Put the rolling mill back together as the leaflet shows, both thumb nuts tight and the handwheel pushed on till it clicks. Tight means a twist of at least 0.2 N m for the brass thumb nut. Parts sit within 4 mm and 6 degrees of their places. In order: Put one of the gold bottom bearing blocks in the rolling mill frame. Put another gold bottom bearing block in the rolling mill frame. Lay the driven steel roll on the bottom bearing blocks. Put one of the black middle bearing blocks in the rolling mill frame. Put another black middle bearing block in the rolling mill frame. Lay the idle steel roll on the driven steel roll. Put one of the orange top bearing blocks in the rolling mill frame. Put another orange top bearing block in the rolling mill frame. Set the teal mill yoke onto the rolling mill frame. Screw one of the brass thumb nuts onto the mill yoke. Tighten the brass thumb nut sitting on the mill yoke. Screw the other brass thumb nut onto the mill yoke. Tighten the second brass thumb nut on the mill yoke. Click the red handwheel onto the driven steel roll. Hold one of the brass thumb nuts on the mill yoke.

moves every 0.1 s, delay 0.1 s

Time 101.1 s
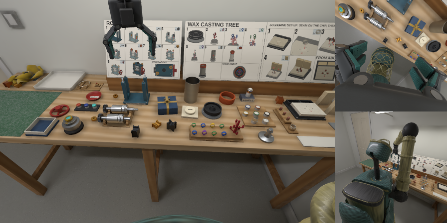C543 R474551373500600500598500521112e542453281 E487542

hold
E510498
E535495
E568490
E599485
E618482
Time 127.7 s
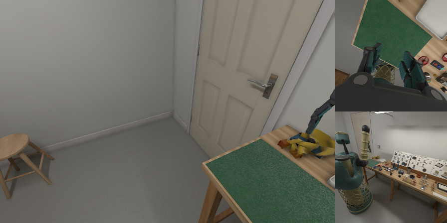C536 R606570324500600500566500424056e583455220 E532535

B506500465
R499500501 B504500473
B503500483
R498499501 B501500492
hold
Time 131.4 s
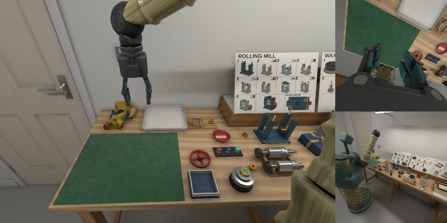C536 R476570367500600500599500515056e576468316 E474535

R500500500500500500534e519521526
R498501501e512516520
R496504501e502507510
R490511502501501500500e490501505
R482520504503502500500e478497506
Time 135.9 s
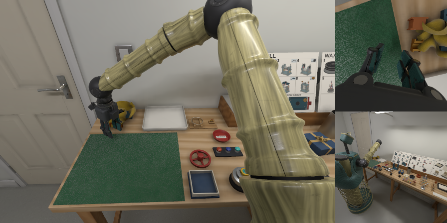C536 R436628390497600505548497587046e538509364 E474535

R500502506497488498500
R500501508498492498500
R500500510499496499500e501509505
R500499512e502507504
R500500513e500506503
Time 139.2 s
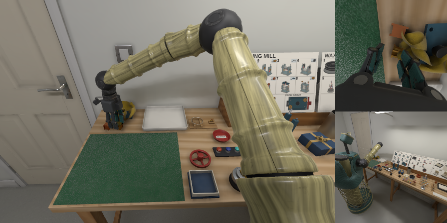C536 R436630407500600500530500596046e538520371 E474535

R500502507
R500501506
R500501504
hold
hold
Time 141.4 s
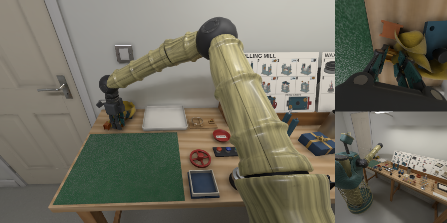C536 R436636411500600500530500596026e537525373 E474535

R500477497
R502466495e509483493
R507461491500502500500e515480491
R513462487500505500500e520477489
R525468483500507500500e528476487
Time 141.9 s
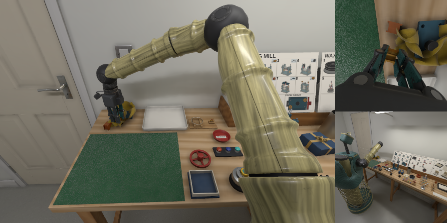C536 R438621408500600500532500595026e541518370 E474535

R535473481500509499500e536476485
R539477479499510499500e539478484
R540479478499511499500e540479483
R540480478499511499500e541481482
R540479477499511499500e541482480
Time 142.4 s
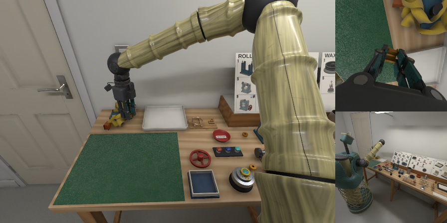C536 R458607396500600501549500587026e561505361 E474535

R541479477499511500500e542484478
R543479478500511500500e544486476
R543479479499511499500e543489476
R541480481499511499500e541491476
R543486486499511499500e542496477
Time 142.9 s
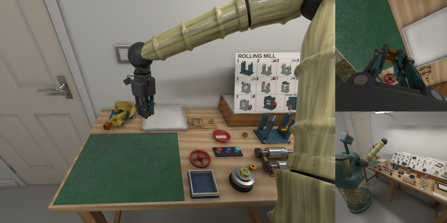C536 R481596385499600500566500575026e585496348 E474535

R546491491499510499500e543502479
R549495497500510499500e544507480
R550498501500510499500e545510480
R549499502499510499500e543513481
R550499504500510499500e542515480
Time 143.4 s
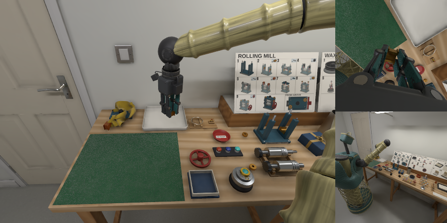C536 R507592382499600500579501561026e610498336 E474535

R551500504500510499500e543518479
R550500503500510499500e540520479
R541501502500508499500e533519482
R532501501500506498500e524516486
R528500501500506498500e524522491
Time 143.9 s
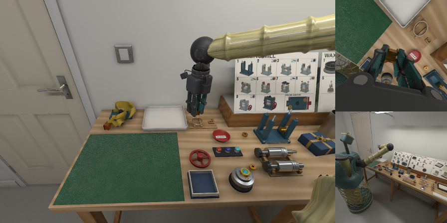C536 R532593383499600500588501547026e633509325 E474535

R528500501500506499500e531544499
R530500502499506499500e536562504
R531501502499506499500e533567503
R530500502500506499500e528564500
R533499501500507499500e525567498
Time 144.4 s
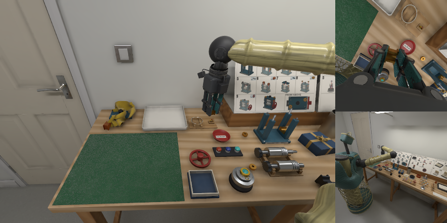C536 R548593383499600500593501537026e651536323 E474535

R537499502500508499500e521568496
R542500504500509499500e517570494
R546500504499510499500
R539500502499508499500
R524499501500505498500
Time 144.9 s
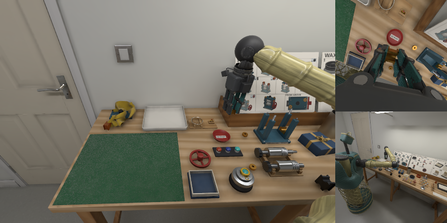C536 R570592385498600500598502522026e662575320 E474535

R513499500500503498500e503510496
R509499499500503498500e503507495
R510499498500503499500e503512494
R510498499500502500500
R510499500500502500500
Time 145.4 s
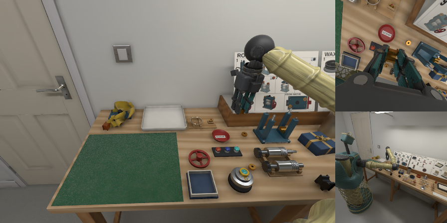C536 R578592384500600500599500516026e662584316 E474535

R511500501500503499500e504507492
R512500501e505504491
R514501501500502500500e506503489
R514501501500503500500e506502489
R513499501500503500500e504498492
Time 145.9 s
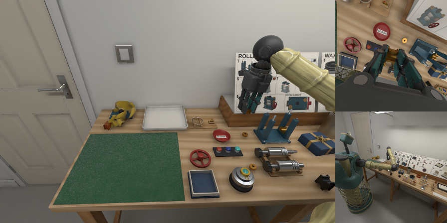C536 R586592386500600500599500511026e666587313 E474535

R511498500500502500500e505499491
R510498499500502499500e504499493
R510497499500502499500e505499491
R509497499500502500500e503500493
R514497501500502500500e506500488
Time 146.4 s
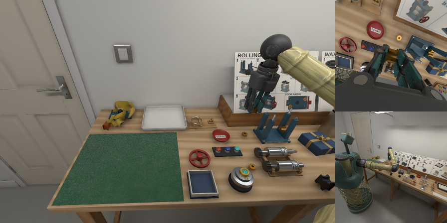C536 R592592385500600500600500507026e666586308 E474535

R524500504500502499500e507501485
R532500506500502499500e508501482
R538501509500502500500e508502481
R542502512e506502484
R538506510e506501484
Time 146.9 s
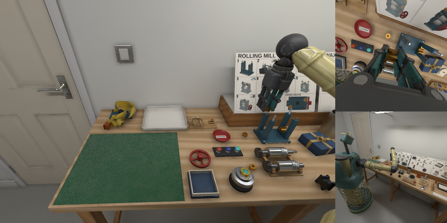C536 R609592390499600499600501503026e671586301 E474535

R527511506e505500486
R514511503
R503506500501500499500
R497501498
hold
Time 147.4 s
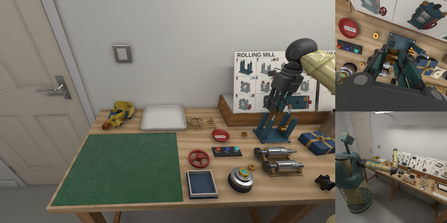C536 R618597391500600500600500503026e670586294 E474535

hold
hold
hold
hold
hold
